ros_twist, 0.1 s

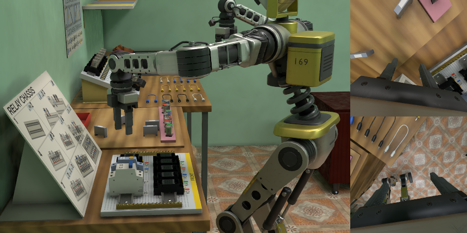R 384 -242 204, 0 0 -100, 0 -100 0, 110. L 354 483 70, -1 0 -100, -94 34 1, 58. Base. Camera -574 1546 515, 54 -79 -28, -83 -56 -1

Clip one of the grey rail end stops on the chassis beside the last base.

right_twist: {linear: {x: 0.000, y: 0.000, z: 0.000}, angular: {x: 0.00, y: 0.00, z: 0.00}}
right_gripper: {position: 0.110}
left_twist: {linear: {x: 0.264, y: -0.077, z: -0.005}, angular: {x: 0.01, y: -0.01, z: 0.76}}
left_gripper: {position: 0.058}
cmd_vel: {linear: {x: 0.000, y: 0.000}, angular: {z: 0.00}}
